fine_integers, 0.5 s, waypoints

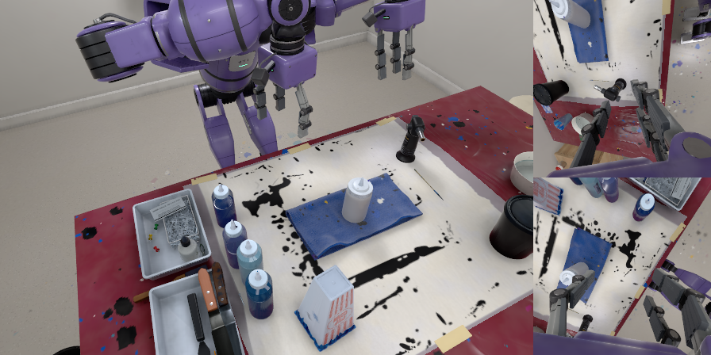R 545 -63 259, 0 0 -100, -97 -24 0, 96. L 482 290 261, 26 7 -96, -96 -13 -27, 44. Camera 1089 -334 708, -64 26 -72, 40 92 -3
54455,-6306,25860,-24704,19364,38,9649,48158,28971,26072,-21929,19107,-2249,4401

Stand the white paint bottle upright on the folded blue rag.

done
